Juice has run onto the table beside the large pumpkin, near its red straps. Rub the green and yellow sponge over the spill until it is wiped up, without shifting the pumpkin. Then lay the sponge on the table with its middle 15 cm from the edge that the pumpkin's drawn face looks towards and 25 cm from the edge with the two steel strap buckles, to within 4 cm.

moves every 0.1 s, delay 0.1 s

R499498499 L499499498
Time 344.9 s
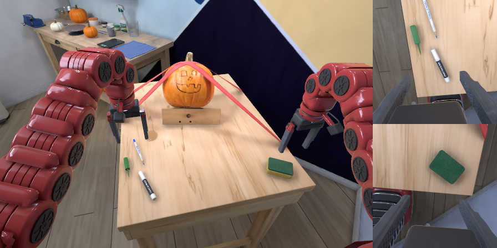C541 R590630364500600500598500521080e590567315 L455623368500600500598500521080e443561321

R500499499500499501500 L497499498
R501499499501496503500 L494499498
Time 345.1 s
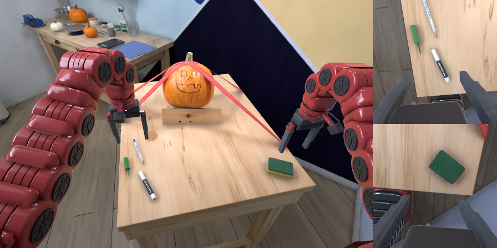C541 R590630364500600500598500521080e590567315 L455623368500600500598500521080e443561321

R504500499502493506500 L490499497500499500500
R506501499502489510500 L487498496500498500500
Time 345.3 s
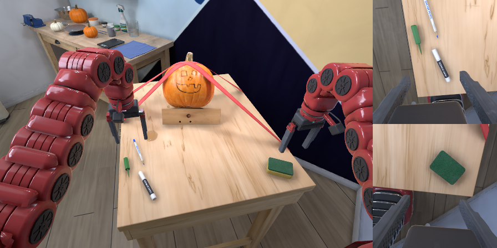C541 R591630364498600500597502524080e590568315 L454623368500600500598500521080e443561321

R508502499503487512500 L484499495
R508502500504485514500 L481499494500498500500
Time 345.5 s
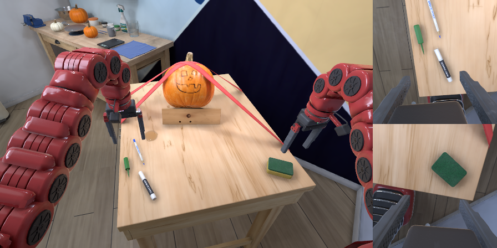C541 R592630364491600501595508530080e593569315 L452623368500600500597500522080e441562321

R509501501506485514500e526502497 L478499494500497500500
R509500501508485514500 L475499493500497500500
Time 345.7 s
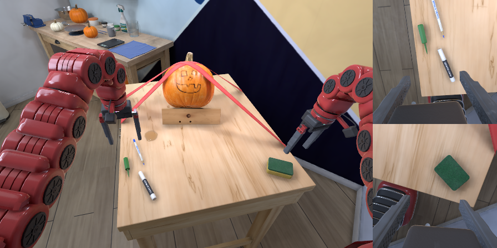C541 R594631364482598502591515539080e597570315 L449623367500600500597500523080e439562320

R509499500510486513500 L473499493500497500500
R509498500511486513500 L472499492500497500500
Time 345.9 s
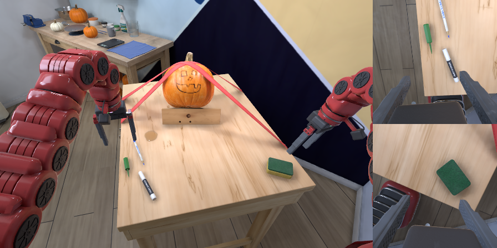C541 R595631365474596505585521548080e602571314 L444623366500600500597500525080e436562319

R509499501512486513500 L472499492500496500500
R510499501512487512500 L472499492500496500500
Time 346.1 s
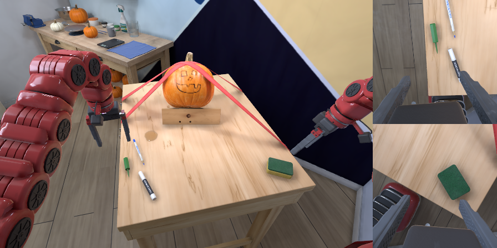C541 R597631365465593509579524557080e607574312 L439623365500600500596500527080e432562318

R511498501514488511500 L472499493500497500500
R512497501515489511500 L472499493500497500500
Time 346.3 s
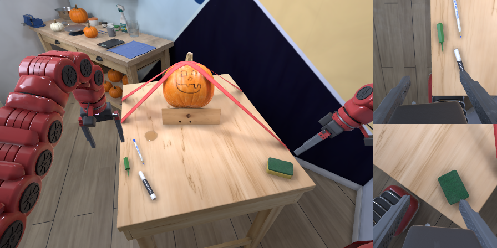C541 R599631366457590512572525565080e611576311 L435623364500600500596500530080e429562316

R513497501517490511500 L473499493500497500500
R514497500517491510500 L474499493500497500500
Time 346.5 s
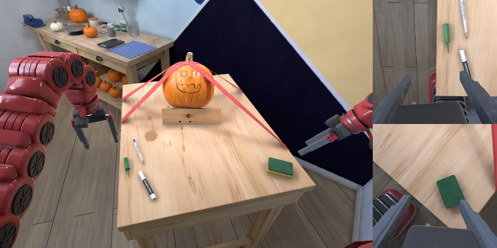C541 R602631366450585517565523572080e615578310 L430623363500600500595500531080e426562315

R515497500518492509500 L477499494500497500500
R516496500519493507500 L480499494
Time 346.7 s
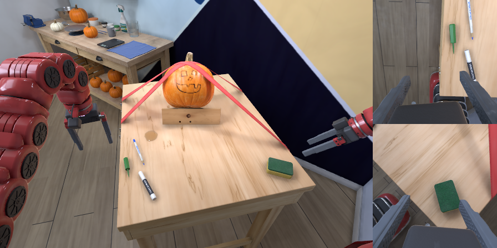C541 R604631366444579523560519578080e619581307 L425623362500600500594500533080e423562314

R516496500519495506500 L484499495500498500500
R516496499518496505500 L486499495
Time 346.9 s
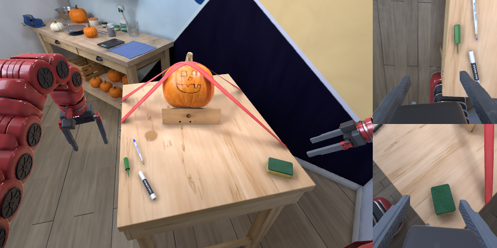C541 R607630366439574530555513582080e623584305 L422623362500600500594500534080e420562313

R512496499515497504500e514485484 L490499496500499500500
R508497499510498503500e511479489 L493499497500499500500e498499502
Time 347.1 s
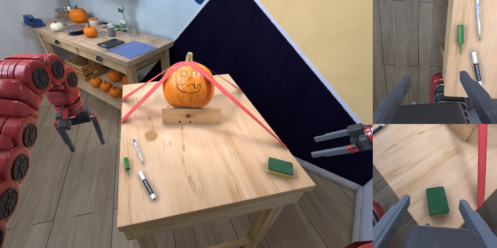C541 R610630367436568536553505585080e626587302 L420623361500600500594500535080e419562313

R505498497505500501500e506483493 L496499498e499495500
R502499497502500500500e502496497 Le499497500
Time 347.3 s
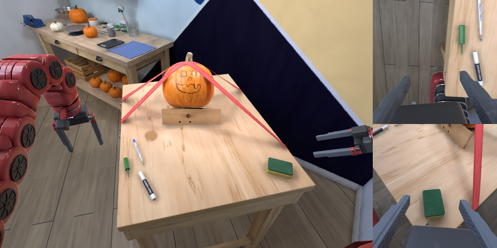C541 R611630367434564539552501585080e628583300 L419623361500600500593500536080e418562313

hold
L499499499
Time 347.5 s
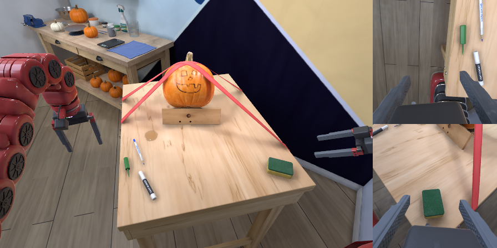C541 R612629367434564540552500585080e629582299 L418623361500600500593500536080e418561312

hold
R499499498 L499499498
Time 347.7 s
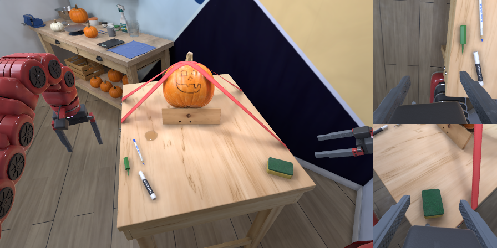C541 R612629367434564540552500585080e629581299 L418623361500600500593500536080e418561312

hold
R498501499 L499502498
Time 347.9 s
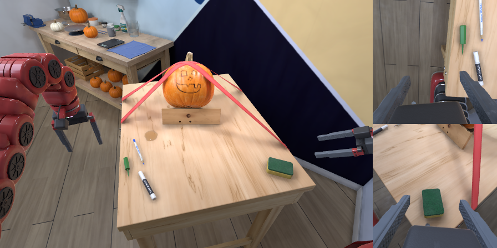C541 R612629367434564540552500585080e629581299 L418623361500600500593500536080e418561312

R499506499e499507502 L499507499e500508501
R499514499e499515502 L499515499e500516501
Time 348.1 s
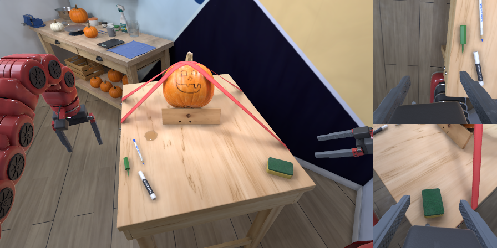C541 R612630367434564540552500585080e629582299 L418624361500600500593500536080e418561312

R499523498e499524501 L499524499e500524501
R499529499e499530501 L499530499e500528501
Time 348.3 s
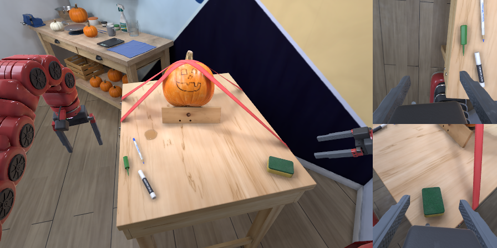C541 R612630367435564540552500585080e629581299 L418624361500600500593500536080e418561312

R499530498e499531501 L499530498e500529501
R499526499e499528501 L499526498e500527501
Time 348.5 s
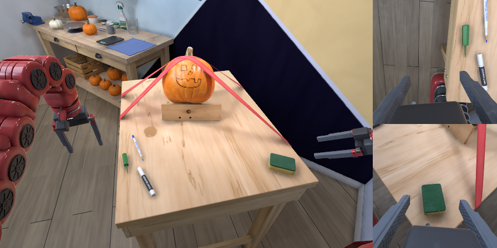C541 R612631367435564540552500585080e629581299 L418625361500600500593500536080e418561312

R499524498e499526501 L499524498e500525501
R499524498e499525501 L499524498e500525501
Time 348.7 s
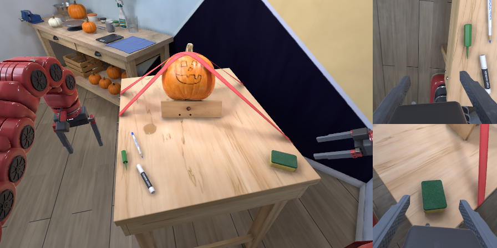C541 R612631367435564540552500585080e629582299 L418625361500600500593500536080e418561312

R499525498e499526501 L499525499e500525501
R499526499e499527502 L500526499e501526502
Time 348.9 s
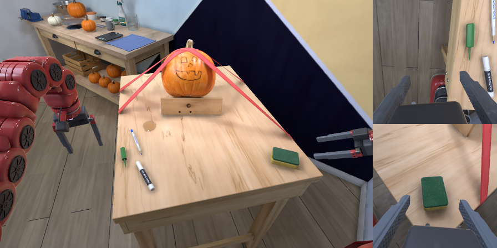C541 R612631367435564540552500585080e629582299 L418625361500600500593500536080e418561312

R499523499e499525502 L500524499e501525502
R499517499e499519501 L500518498e501521502
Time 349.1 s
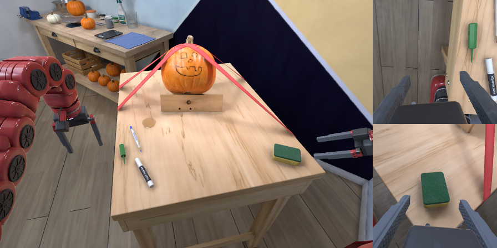C541 R612631367435564540552500585080e629582299 L418625361500600500593500536080e418561312

R499508499 L499510498
R499502498
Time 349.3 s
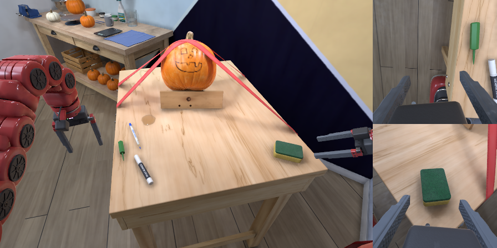C541 R612630367435564540552500585080e629581299 L418624361500600500593500536080e418561312

L499500499
hold
